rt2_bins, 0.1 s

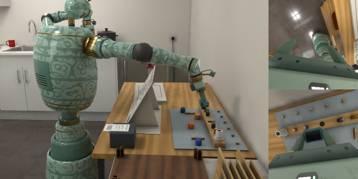R 387 -707 129, 22 -26 -94, -76 -65 0, 57. L 394 295 369, 0 0 -100, 0 -100 0, 110. Base. Camera -851 -1420 609, 68 68 -28, 70 -71 -2

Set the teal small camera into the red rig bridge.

0 133 145 135 128 128 128 146 128 128 128 128 128 128 0 128 128 128
